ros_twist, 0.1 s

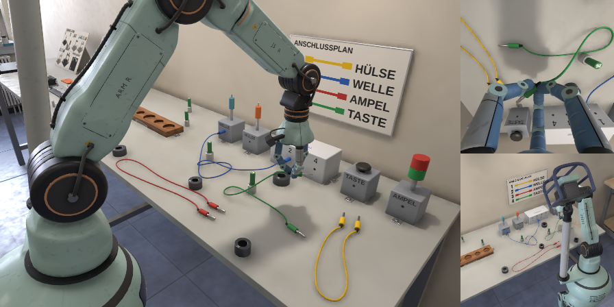R 499 46 129, 1 -2 -100, 29 96 -2, 5, tips 0 -15 145, 5 6 143, -6 6 142. Base. Camera 27 -573 574, 38 81 -46, 91 -42 0

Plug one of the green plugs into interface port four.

twist: {linear: {x: 0.104, y: 0.094, z: -0.043}, angular: {x: -0.02, y: 0.00, z: 1.24}}
gripper: {position: 0.021}
thumb: {thumb_x: 0.000, thumb_y: 0.000, thumb_z: 0.000}
index: {index_x: 0.000, index_y: 0.000, index_z: 0.000}
middle: {middle_x: 0.000, middle_y: 0.000, middle_z: 0.000}
cmd_vel: {linear: {x: 0.000, y: 0.000}, angular: {z: 0.00}}
